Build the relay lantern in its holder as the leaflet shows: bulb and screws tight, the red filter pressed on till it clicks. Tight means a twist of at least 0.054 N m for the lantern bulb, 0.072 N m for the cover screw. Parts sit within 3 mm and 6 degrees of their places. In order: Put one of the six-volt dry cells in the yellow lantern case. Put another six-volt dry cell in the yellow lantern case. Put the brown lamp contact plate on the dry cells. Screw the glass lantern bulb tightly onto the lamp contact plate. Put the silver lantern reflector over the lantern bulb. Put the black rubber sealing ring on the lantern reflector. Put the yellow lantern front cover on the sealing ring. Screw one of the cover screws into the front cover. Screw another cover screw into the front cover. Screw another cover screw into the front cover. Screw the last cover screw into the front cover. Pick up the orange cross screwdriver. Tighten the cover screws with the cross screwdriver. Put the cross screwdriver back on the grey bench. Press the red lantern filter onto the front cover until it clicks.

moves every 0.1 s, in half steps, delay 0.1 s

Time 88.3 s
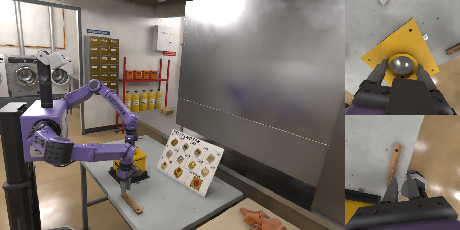C516 R452679500500600500457500410026e402597438 L442666580500600500491500400079e378570619

hold
hold
hold
hold
L498500500
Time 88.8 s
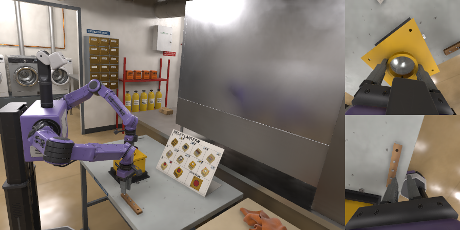C516 R452679500500600500457500410026e402597438 L442666579500600500491500400079e379571617

L498504500
L500508500
L500510500
L500512500
L500512500
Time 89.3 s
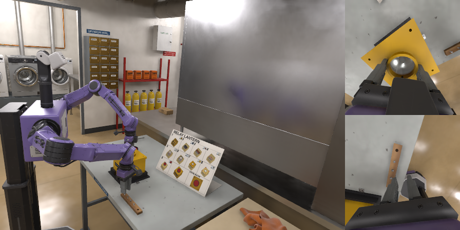C516 R452679500500600500457500410026e402597438 L442668579500600500491500400079e379571617

L500512502
L500508502
L500504502
L500498500
hold
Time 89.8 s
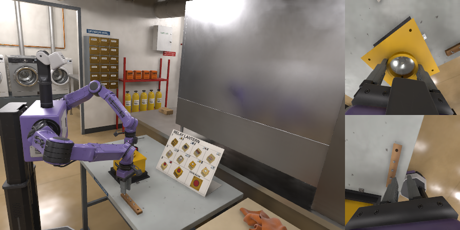C516 R451679500500600500457500410026e402597438 L442669579500600500491500400079e380572616

hold
hold
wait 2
L500500502500500500515
hold
hold
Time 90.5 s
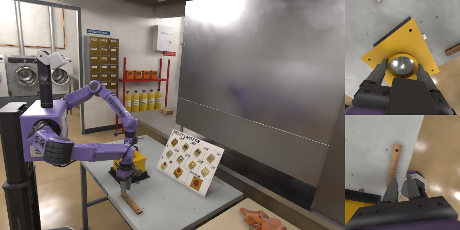C516 R452679500500600500457500410026e402597438 L442669579500600500491500400090e380572616

hold
R498502508 L498490502
R493510530 L498458506500496500500
R485520557 L493432524500492500500
R480528583 L483432565500486500500
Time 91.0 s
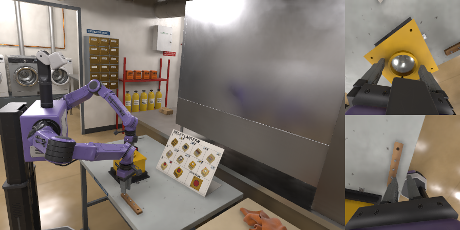C516 R451680503500600500457500410026e403597439 L442665579500600500492500400094e379571617

R475530595 L473456607500480500500
R478528587 L465482634500476500500e452466578
R483522567 L463500644500474502500e452476582
R490512538 L461508646502474502500e452484580
L459510644502476502500e450490574
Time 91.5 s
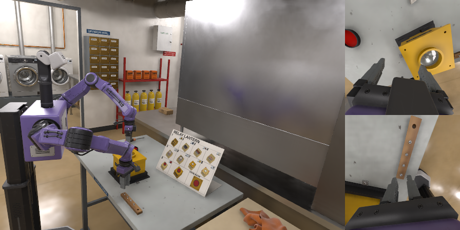C516 R447686520500600500457499410026e414592453 L436658604501600500508500400094e369562630

L459508644502476500500e448494572
L459508646500476500500
L461508648500474500500
L463510648500474502500
L461514646502474502500e457514558
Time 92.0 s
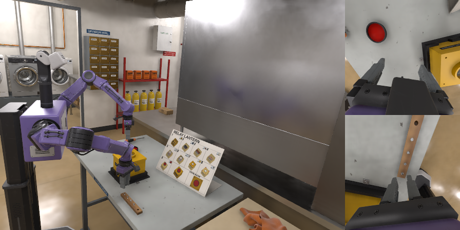C516 R446686521500600500457500410026e415592454 L427660636501600500527499404094e357560646

L461516644502476502500e459520558
L461524644502476500500e463526554
L463532644502476500500e469530551
L463542640502474500500e478538547
L463548638502474500500
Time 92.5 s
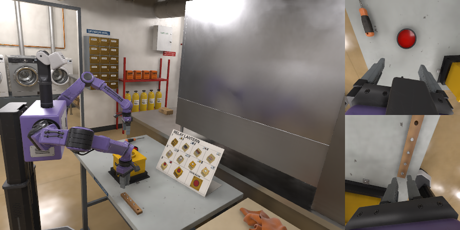C516 R446686521500600500457500410026e415592454 L419665669500600500545500411094e348565659

L463556636502474500500
L465558634500476500500
L465562632500476500500
L466560626502476500500e498566536
L471552609502480500500
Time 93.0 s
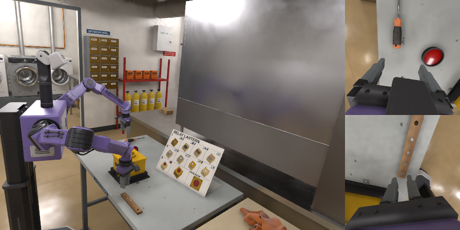C516 R446686521500600500457500410026e415592454 L411677699500600499561499421094e346577668

L478538583502484500500
L490520548
L497508518
hold
hold
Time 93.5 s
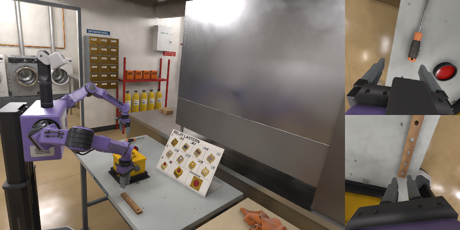C516 R446686521500600500457500410026e415592454 L407684712500600500568500427094e347586673

hold
R500528500e508518504
R500554500
R500570498
R500562500
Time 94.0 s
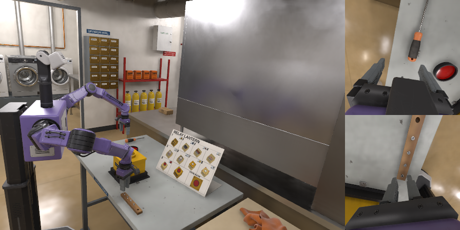C516 R446692521500600500457500410026e416594455 L407684712500600500568500427094e347586673

R500540500
hold
hold
hold
hold
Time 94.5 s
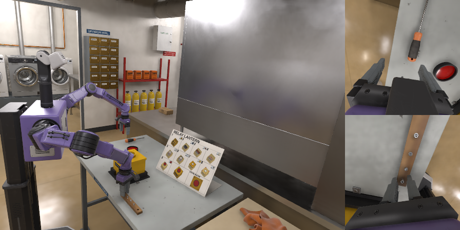C516 R446699521500600500457500410026e418597457 L407684712500600500568500427094e347586673

hold
hold
R500500500500500500474
hold
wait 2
R500482500500496500500
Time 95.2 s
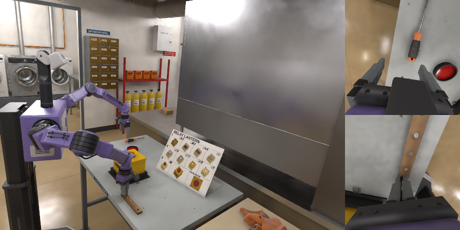C516 R446699521500600500457500410008e418597457 L407684712500600500568500427094e347586673

R500448500500492500500
R498416508500468500500e481474479
R495400518500432500500e481474481
R492400534498402500500e490476496
R492406550498386500500e501476514
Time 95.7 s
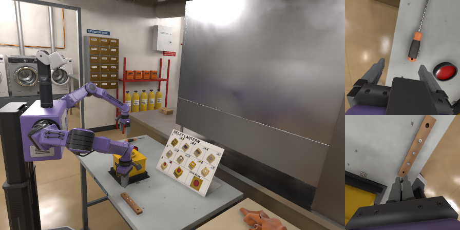C516 R446685523500600500482501402008e416593454 L407684712500600500568500427094e347586673

R489416568498382500500e514478535
R486428579500382502500e522480547
R484436587500382502500e525484555
R481440591502382502500e525488559
R481442593502382500500e525492563
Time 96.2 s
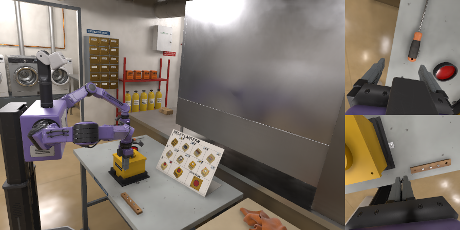C516 R443667539500600499567499425008e418588461 L407684712500600500568500427094e347586673

R481446593502382500500e525498567
R484474579500392500500e525512561
R489516554500408500500
R495538528502436500500
R500532508502464500500
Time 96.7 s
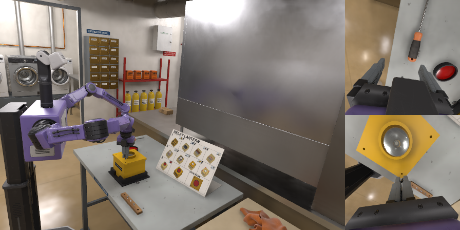C516 R440662556500600499600500498008e424589475 L407684712500600500568500427094e347586673

hold
hold
hold
hold
R500500500
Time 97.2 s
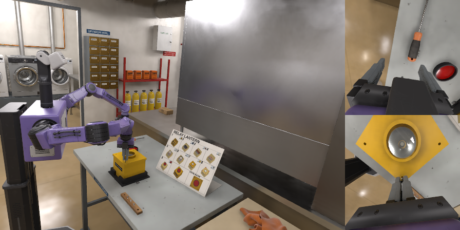C516 R440665557500600500600500509008e425592476 L407684712500600500568500427094e347586673

hold
hold
hold
R500502500
R500506500
R500510500
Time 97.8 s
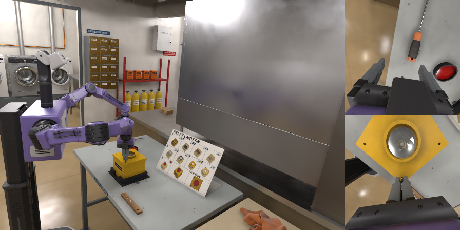C516 R440665557500600500600500508008e425592476 L407684712500600500568500427094e347586673

R500514500
R500514500
R498514500
R500514500
R500514500
